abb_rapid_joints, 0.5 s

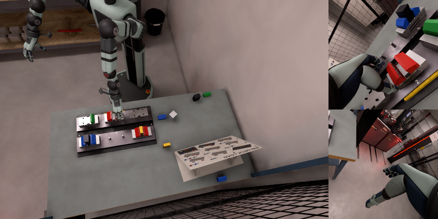R joints 153 19 32 109 38 -10 -9, 539 -159 1178, 0 0 -100, 100 0 0, 81, tips 13 -10 103, 18 89 104, 3 90 105, -11 90 102. L joints 133 2 -15 112 12 9 35, 505 380 1001, 0 1 -100, -70 -72 -1, 67, tips 13 0 105, 17 -80 105, 3 -79 106, -11 -73 103. Torso joints 820. Base. Camera 788 819 2129, -38 -17 -91, -56 82 8
T_ROB_R: MoveAbsJ [152.6,19.2,32.4,108.7,37.8,-9.6,-8.8], vmax, fine, tool0;
T_ROB_R: g_MoveTo 80.6;
T_ROB_R: Set_thumb [12.5,-10.3,103.3];
T_ROB_R: Set_index [17.8,89.0,104.3];
T_ROB_R: Set_middle [3.3,89.6,105.3];
T_ROB_R: Set_ring [-10.5,89.9,102.2];
T_ROB_L: MoveAbsJ [133.1,2.4,-15.0,112.0,12.3,9.1,34.7], vmax, fine, tool0;
T_ROB_L: g_MoveTo 66.7;
T_ROB_L: Set_thumb [12.8,0.0,104.7];
T_ROB_L: Set_index [17.3,-79.7,105.4];
T_ROB_L: Set_middle [3.3,-78.9,105.5];
T_ROB_L: Set_ring [-10.9,-73.3,102.7];
Set_torso [820.1];
Set_base [0.0,0.0,0.0];

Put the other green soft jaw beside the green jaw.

T_ROB_R: MoveAbsJ [152.5,19.2,32.4,108.6,37.8,-9.6,-8.8], vmax, fine, tool0;
T_ROB_L: MoveAbsJ [137.9,8.4,-22.8,122.9,15.2,13.4,40.9], vmax, fine, tool0;
T_ROB_L: g_MoveTo 70.2;
T_ROB_L: Set_thumb [12.8,1.9,104.7];
T_ROB_L: Set_index [17.3,-80.7,105.4];
T_ROB_L: Set_middle [3.3,-80.9,105.5];
T_ROB_L: Set_ring [-10.9,-80.6,102.5];
Set_base [-0.1,-0.1,0.0];
